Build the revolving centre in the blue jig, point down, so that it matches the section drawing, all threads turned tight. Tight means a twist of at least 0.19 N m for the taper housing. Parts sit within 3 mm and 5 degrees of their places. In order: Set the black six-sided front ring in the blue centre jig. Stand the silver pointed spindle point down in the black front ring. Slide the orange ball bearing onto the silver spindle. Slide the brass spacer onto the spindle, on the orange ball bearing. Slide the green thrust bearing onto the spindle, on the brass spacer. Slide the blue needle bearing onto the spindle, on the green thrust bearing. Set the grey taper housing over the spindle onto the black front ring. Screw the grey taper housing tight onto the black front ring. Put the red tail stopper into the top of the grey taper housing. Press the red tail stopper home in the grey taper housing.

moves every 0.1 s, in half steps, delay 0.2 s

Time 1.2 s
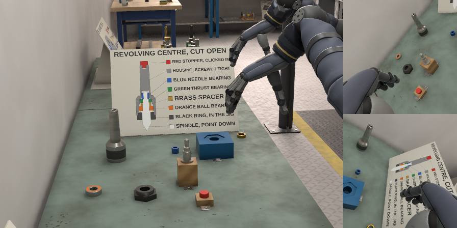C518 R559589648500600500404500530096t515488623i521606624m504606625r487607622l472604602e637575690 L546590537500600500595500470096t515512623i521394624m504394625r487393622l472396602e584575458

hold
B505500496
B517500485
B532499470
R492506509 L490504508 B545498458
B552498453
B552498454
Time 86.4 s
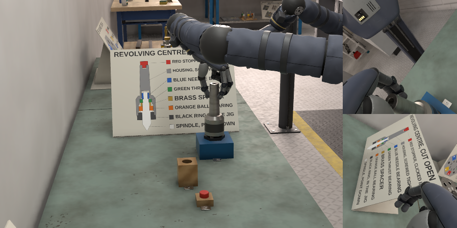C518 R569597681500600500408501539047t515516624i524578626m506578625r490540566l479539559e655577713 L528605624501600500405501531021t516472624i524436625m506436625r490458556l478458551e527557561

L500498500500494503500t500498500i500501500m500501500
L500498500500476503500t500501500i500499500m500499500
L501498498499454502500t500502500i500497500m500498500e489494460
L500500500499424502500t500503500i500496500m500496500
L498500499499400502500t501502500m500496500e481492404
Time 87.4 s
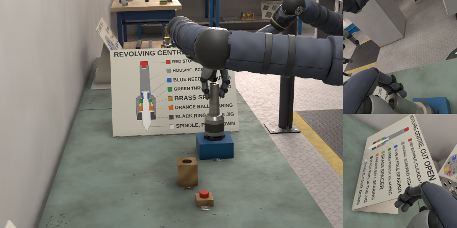C518 R569597681500600500408501539047t515516624i524578626m506578625r490540566l479539559e656577713 L528605624499600499420499439031t516476625i524431626m506431625r490458557l478458551e522554536

L502498501502418501500r500502504l501502503e518436467
L500498500502426501500r500502504l501502503e525418486
L500498500502432501500r500500502
L501500498500436500500r500500502l500500502
L501500498500438500500e521450519
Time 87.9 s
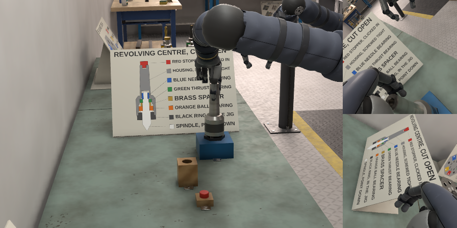C518 R569597681500600500408501539047t515516624i524578626m506578625r490540566l479539559e656577713 L528605624500600500492500400032t515477625i524430626m506430625r490460563l479462557e526539523

L500500500500434500500e503490517
L500502500500424500500r500499501l500499501e485530519
L499500502500414500500e484528537
L499498502500404500500
L500498503500394500500e511478593
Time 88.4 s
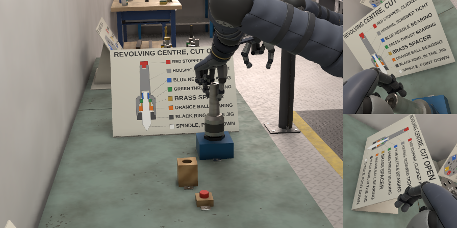C518 R570597681500600500408500539047t515516624i524578626m506578625r490540566l479539559e655577713 L528605624500600499553500415032t515477625i524430626m506430625r490460565l478462559e529531527

L503500502500388500500
L502500501499388502500e522486608
L500502500497388500500
L501502498498386499500e526508596
L501502498498386499500e531506585
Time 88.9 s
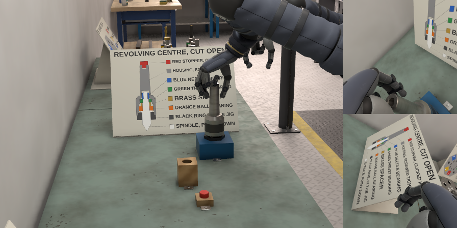C518 R570597681500600500408500539047t515516624i524578626m506578625r490540566l479539559e656577713 L528605624500600501600500496032t515477625i524430626m506430625r490460566l478461560e531529550

L503500500498388499500
L504498501498404499500
L503500500500428497500e511514537
L498500499500456497500
L500500500500482500500
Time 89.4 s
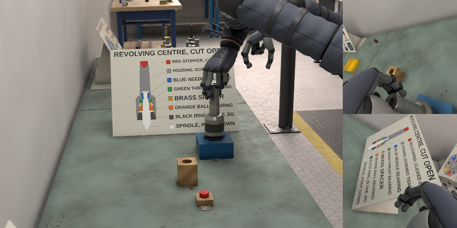C518 R570597681500600500408500539047t515516624i524578626m506578625r490540566l479539559e655577713 L528605624499600500556500583032t515477625i524430626m506430625r490460566l478461560e537533570

hold
hold
hold
hold
hold
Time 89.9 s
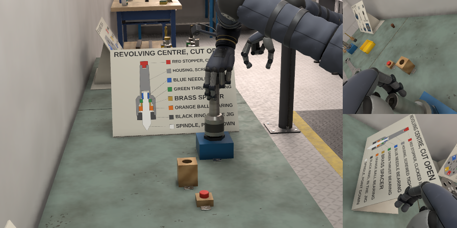C518 R570597681500600500408501539047t515516624i524578626m506578625r490540566l479539559e656577713 L528605624499600500538500592032t515477625i524430626m506430625r490460566l478461560e538534572

L498500499
hold
L498500499
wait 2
Lt500494500i500506500m500505500
L500500500500502500500e503494502
L500500500500504500500t500494500i500506500m500505500
L500500500500506500500t500500499i500506500m500501500
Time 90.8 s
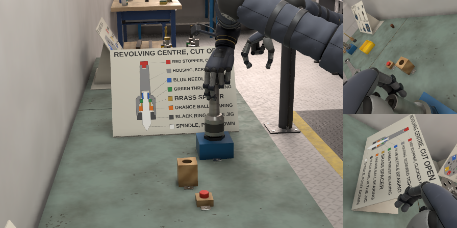C518 R570597681500600500408500539047t515516624i524578626m506578625r490540566l479539559e656577713 L528605624500600500539500592027t515474625i524433626m506433625r490460566l478461560e538534572

L501500498500508500500t500498499i500502499
L500500500500514500500t500493498i499503499m500503499r500500499l501500499
L500500500500530500500t500487497i499504498m500505498r500500497l501500497
L500500500500548500500t500489498
L501502498500576500500i499505499r500500497l501500497e494476464
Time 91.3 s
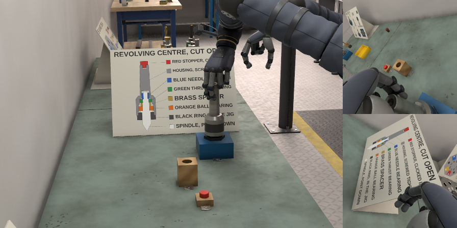C518 R569597681500600500408501539047t515516624i524578626m506578625r490540566l479539559e656577713 L528605624500600500548500588023t516473624i524436626m506434625r490459566l479461559e538532572

L500502497500598500500r500500497l501499497
L500502497500608500500
L500502497500610500500t498488497i499506498m500505498r500500497l500500498e479484417
L500502497500610500500t498487496r500500497l500500498
L500502497500610500500t498486496l500500498e476506401
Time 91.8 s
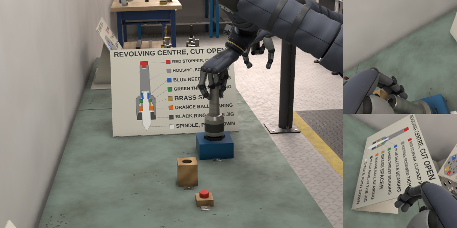C518 R570597681500600499408500539047t515516624i524578626m506578625r490540566l479539559e656577713 L528605624500600500597500524022t517472625i524436626m506435625r490460561l479460555e535527560

L498502496500610500500i499506498m500505498r500499497l500499498
L497500498500608500500e480524399
L497500498501596498500l500499499e491518418
L497502498501584498500e496512439
L497502498501576498500t497487496r499499499l500499499
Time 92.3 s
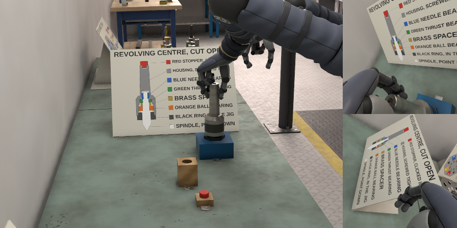C518 R570597681500600500408500539047t515516624i524578626m506578625r490540566l479539559e656577713 L528605624500600499577500437021t517471624i524436625m506435625r490459557l479459552e530529534

L496500499501570498500
L494500498503564500500e493526478
L494500498503562500500
L494500501501566498500
L494500501500570497500
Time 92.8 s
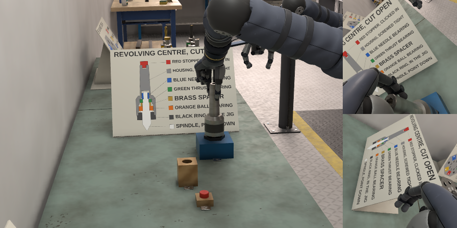C518 R570597681500600500408500539047t515516624i524578626m506578625r490540566l479539559e656577713 L529606624500600500517500401021t516471624i524436625m507435625r490458556l478458551e528534523

L494500501501572498500e482560519
L494500501500582500500
L497500500498596499500e487548561
L497500500500604497500t497488497m500507498r500499500
L496500502500608497500e499528599
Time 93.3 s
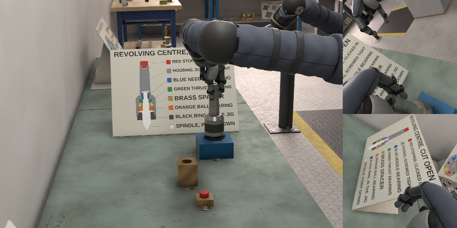C518 R570597681500600500408500539047t515516624i524578626m506578625r490540566l479539559e655577713 L528606623499600500443499418021t516471624i524436625m507434625r490458556l478458551e523550526

L498500503498610499500
L498500503498610499500e517508612
L500500503498596499500
L500500503498574499500
L500500503498544499500
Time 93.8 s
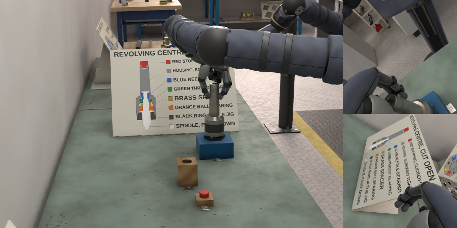C518 R570597681500600500408500539047t515516624i524578626m506578625r490540566l479539559e655577713 L528606623499600501400499495021t516471624i524436625m507434625r490457556l478458551e524556551

L500500503498518499500
hold
hold
L500500503500498500500t498492498i499505499m499505498
L502498501500494500500t499498500i500501500m500502500
L502498501500476500500t500501500i500499500m500499500e494492484
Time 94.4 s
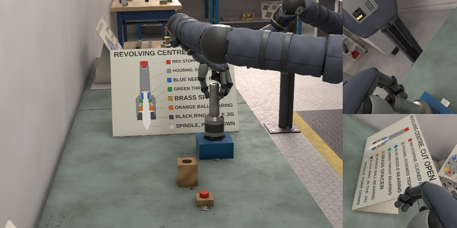C518 R569597681500600500408500539047t515516624i524578626m506578625r490540566l479539559e656577713 L528606623500600500405500532021t516471624i524436625m507434625r490457556l478458551e527557561

L500498503498452499500t500502500i500498500m501498500
L500500503498422499500t500503500i500496500m500497500
L500500500500400500500t500503500m500497500e480496406
L500500497500390500500m500498500
L501498496501388498500i500498500r500502502l500501501e493482391
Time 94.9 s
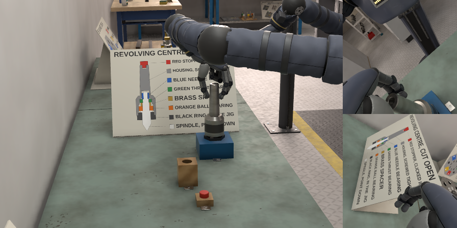C518 R570597681500600499408500539047t515516624i524578626m506578625r490540566l479539559e656577713 L528606624499600499400499497027t516474625i524433626m507432625r490457556l478458551e524557553

L501498498503390500500r500501504l501502505
L500498500503396500500i499499500m499500500l500501504e510456419
L500500500501408498500r500501506l500501503
L502498501501420498500l501502503e518438467
L502500501502428501500t499500500r500501505l501502503e524422487
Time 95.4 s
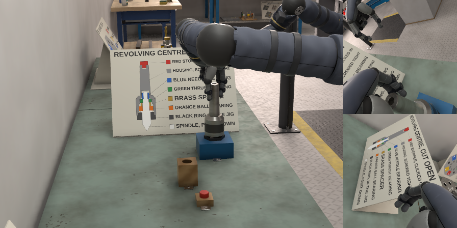C518 R569597681500600500408501539047t515516624i524578626m506578625r490540566l479539559e656577713 L528606624499600499442499419031t516476625i524430626m507430626r490459559l478460554e523550527

L500498500502432501500r500500502
L501498498500436500500r500500502l500500502
L501500498500440500500
L500500500500438500500e507480517
L502500501498428499500l500499501e486528517
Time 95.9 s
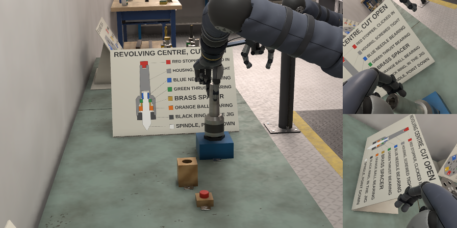C518 R570597681500600500408501539047t515516624i524578626m506578625r490540566l479539559e656577713 L528605624500600500515500401031t515476625i523430626m506430626r490460565l479462558e529531524

L497502500500416500500e475552526
L497500500500406500500e483532552
L499500502500396500500
L502498504499390502500e513482604
L503500502499386502500
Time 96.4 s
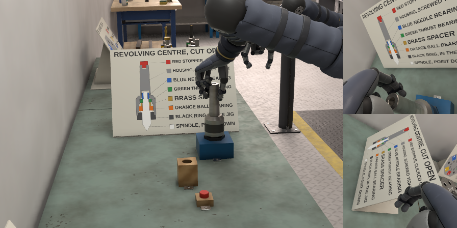C518 R569597681500600500408501539047t515516624i524578626m506578625r490540566l479539559e656577713 L528606623500600500570500429031t515476625i523430626m506430626r490460566l478461560e527534532

L502500501497386500500e527488604
L500502497498388499500e532492598
L501500498498388499500
L503500500498386499500
L503500500498398499500e519518560
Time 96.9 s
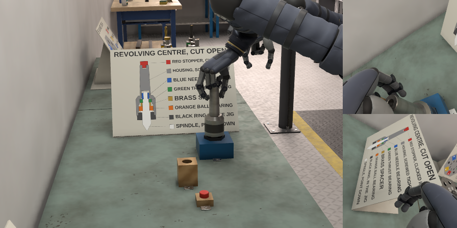C518 R570597681500600500408501539047t515516624i524578626m506578625r490540566l479539559e655577713 L528606624500600501597500524031t515476625i523430626m506430626r490460566l478461560e533531558

L500500500498422499500e524498543
L500500500498450499500
hold
L501500498500496500500
hold
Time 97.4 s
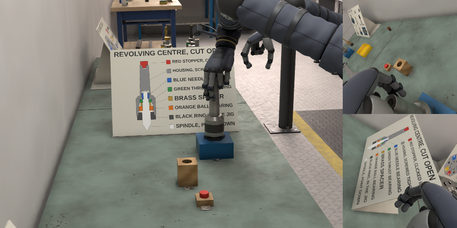C518 R570597681500600500408501539047t515516624i524578626m506578625r490540566l479539559e655577713 L528605624500600500540500592031t515476625i523430626m506430626r490460566l478461560e538534572

hold
Lt500494500i500506500m500505500
L500500500501502498500
L500500500501504498500t500494500i500506500m500506500
L498500499500506500500t500500499i500501500m500506500
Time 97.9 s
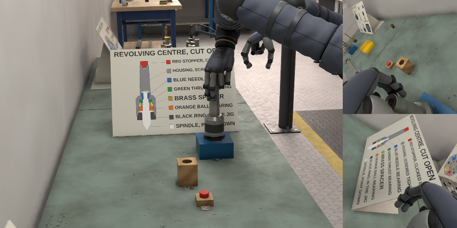C518 R570597681500600500408500539047t515516624i524578626m506578625r490540566l479539559e655577713 L528606624500600500539500592027t515474625i523433626m506432626r490460566l478461560e538534572

L498500499500508500500t501495499i500503499m500502499
L500500500500514500500t501490497i499505498m500503498r500500498l501500498
L500500500500530500500t501487497r500500497
L500500500500550500500l501499497e499480480
L498500499502576501500t500490498m500504499r500500497
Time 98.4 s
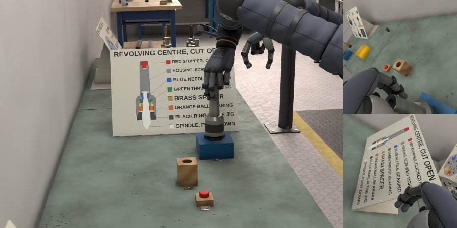C518 R570597681500600500408501539047t515516624i524578626m506578625r490540566l479539559e656577713 L528606624500600500548500588022t515473624i524436625m506435625r490460565l479461559e538534572

L500500497502598501500i500505499r500500497l501500498
L500502497500608500500t499489497l500500498e484476433
L498502499500608500500t499488497m500504498r500500497l500500498
L498500499500608500500t498486497i499506499m500505498l500500498e478492409
L498500499500610500500t498486496r500499497l500499498
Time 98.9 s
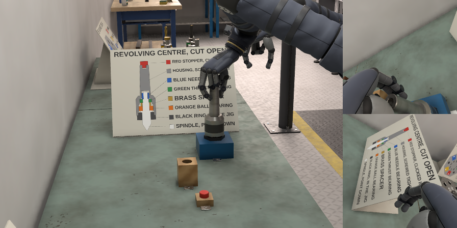C518 R570597681500600500408500539047t515516624i524578626m506578625r490540566l479539559e656577713 L528606624500600500597500524021t516472624i524436625m506436625r490460561l479460555e535528560

L498502499500610500500l500499498e477516396
L497502498501608498500r500499498l500499498
L497502498501596498500e491520415
L497502498501584498500e498510440
L497502498500578500500i499506498r500499499l500499499
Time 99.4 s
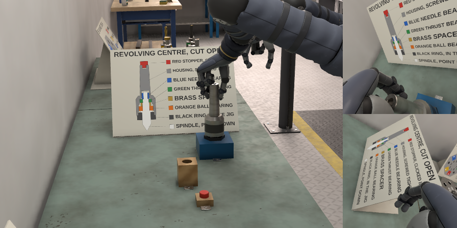C518 R570597681500600500408500539047t515516624i524578626m506578625r490540566l479539559e656577713 L528606624500600499571499430021t516472624i524436626m506436625r490459558l478459552e529530534

L496500499501570498500
L496500499501564498500e492526480
L497500500501562498500t498487496r499499499
L497500500501564498500
L497500500501570498500
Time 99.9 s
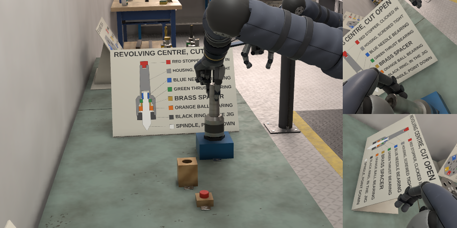C518 R570597681500600500408500539047t515516624i524578626m506578625r490540566l479539559e656577713 L528606624499600499517499401021t516471624i524436625m506435625r490458556l478458551e528535523

L497500500500572497500e484556520
L496500502500582497500
L496500502500596497500t497488497i499507498r500499500
L499500502500604497500e492540582
L499500502498608499500
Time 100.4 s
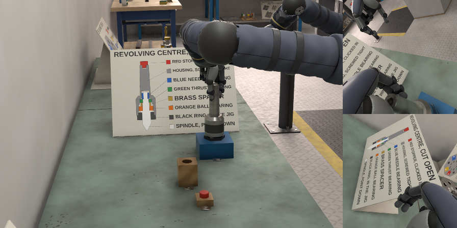C518 R570597681500600500408500539047t515516624i524578626m506578625r490540566l479539559e656577713 L528606624499600500451499413021t516471624i524435625m506435625r489458556l478458551e523550526

L499500502498610499500e508516608
L499502502498610499500
L500500503498596499500e521500595
L502500501497572498500
L502500501497544498500
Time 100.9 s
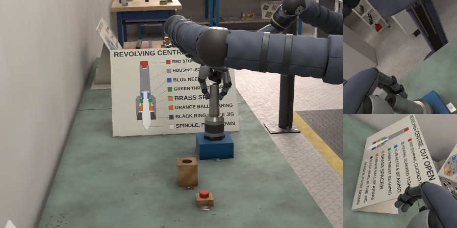C518 R570597681500600500408500539047t515516624i524578626m506578625r490540566l479539559e656577713 L528606624499600501400499495021t515471624i524435625m506435625r490457556l478458551e524557551

L502500501498520499500
hold
hold
hold
hold
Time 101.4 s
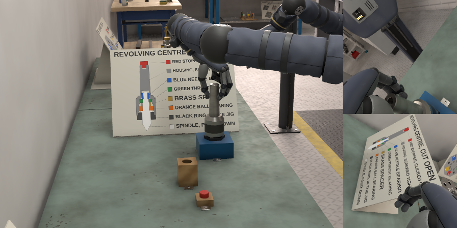C518 R569597681500600500408500539047t515516624i524578626m506578625r490540566l479539559e655577713 L528606624500600500405500531021t515471624i524436625m506435625r490457556l478458551e527557561

L502500501500498500500t498492498i499505499m500505498
L502498501500494500500t499498500i500501500m500501500
L500498500500476500500t500501500i500499500m500499500
L500498500500454500500t500502500i500498500m500498500e487498462
L500500500500424500500t500503500i500496500m500497500
L500500500500400500500t501503500i500496500m500496500e481492404
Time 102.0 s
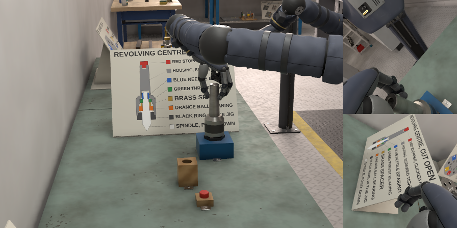C518 R570597681500600500408501539047t515516624i524578626m506578625r490540566l479539559e655577713 L528606624500600500402500519024t514473625i524434626m506434626r490457556l478458551e526557559

L500500497500390500500m500497500
L500498497500388500500m500499500r500502503l501502502e494480393
L501498498503392500500i499500500r500501503l500501503
L500498500503396500500r500502507l501502506e510456419
L500500500503408500500r500500504l500501503
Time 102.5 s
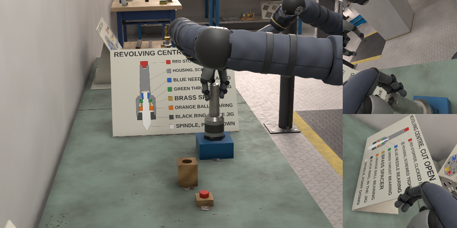C518 R569597681500600500408501539047t515516624i524578626m506578625r490540566l479539559e656577713 L528606624499600499427499431031t515476625i524430626m506430626r490458557l478459552e522554536

L500498500502422501500r500500503l501502503
L502500501500428500500r500500502l501501503e524422487
L500498500500432500500
L501498498500436500500r500500502
L503500500500438500500r500500502e517456514
